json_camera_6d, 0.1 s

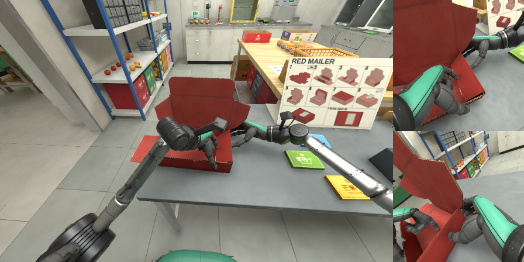R 132 27 525, -85 48 19, -23 -68 70, 60, tips 16 9 124, 22 83 125, 4 84 125, -12 85 121, -28 86 110. L 67 83 462, 45 75 48, -18 61 -77, 51, tips 15 0 124, 15 -90 126, 6 -44 73, -10 -40 65, -21 -40 58. Base. Head 4 32. Camera 441, -1 -71 -70
{"right": {"position": [0.132, 0.027, 0.525], "rotation": [-0.467, -0.554, -0.689, -0.229, -0.677, 0.699], "gripper": 0.060, "thumb": [0.016, 0.009, 0.124], "index": [0.022, 0.083, 0.125], "middle": [0.004, 0.084, 0.125], "ring": [-0.012, 0.085, 0.121], "little": [-0.028, 0.086, 0.110]}, "left": {"position": [0.067, 0.083, 0.462], "rotation": [0.874, -0.262, -0.410, -0.181, 0.608, -0.773], "gripper": 0.051, "thumb": [0.015, 0.000, 0.124], "index": [0.015, -0.090, 0.126], "middle": [0.006, -0.044, 0.073], "ring": [-0.010, -0.040, 0.065], "little": [-0.021, -0.040, 0.058]}, "base": [0.000, 0.000, 0.000], "head": [0.069, 0.565]}

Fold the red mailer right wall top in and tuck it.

{"right": {"position": [0.131, 0.027, 0.525], "rotation": [-0.467, -0.554, -0.689, -0.229, -0.677, 0.699], "gripper": 0.059, "thumb": [0.016, 0.009, 0.124], "index": [0.022, 0.081, 0.125], "middle": [0.004, 0.084, 0.125], "ring": [-0.012, 0.085, 0.122], "little": [-0.028, 0.086, 0.110]}, "left": {"position": [0.072, 0.090, 0.464], "rotation": [0.871, -0.236, -0.431, -0.263, 0.516, -0.815], "gripper": 0.048, "thumb": [0.015, -0.003, 0.124], "index": [0.015, -0.090, 0.126], "middle": [0.006, -0.044, 0.072], "ring": [-0.010, -0.040, 0.065], "little": [-0.022, -0.040, 0.058]}, "base": [0.000, 0.000, 0.000], "head": [0.067, 0.567]}
